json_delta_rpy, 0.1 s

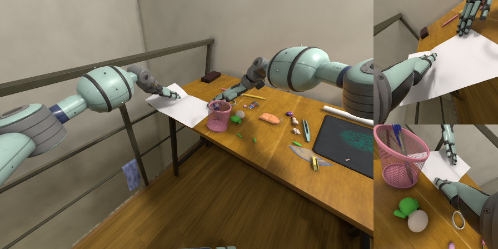R 694 -228 743, -5 -11 -99, 43 90 -12, 29, tips 55 104 74, 27 143 97, 5 153 102, -17 145 98. L 727 71 744, 0 0 -100, -85 53 0, 29, tips 55 -104 74, 27 -143 97, 4 -153 102, -18 -147 95. Camera 131 -3 1124, 78 -3 -63, -4 -100 0

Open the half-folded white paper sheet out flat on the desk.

{"right": {"grip": 0.28}, "left": {"position": {"x": 0.2, "y": 0.6, "z": -6.3}}}
